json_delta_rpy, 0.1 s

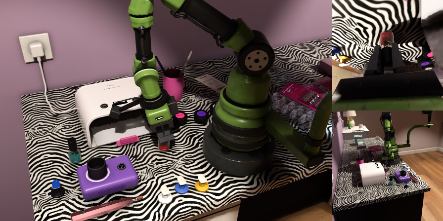R 168 -79 51, -23 6 -97, -21 -98 -1, 18. Camera 422 545 588, -31 -76 -57, -93 38 0

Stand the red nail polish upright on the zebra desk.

{"arm": {"position": {"x": -0.1, "y": -0.1, "z": 0.3}, "grip": 0.49}}
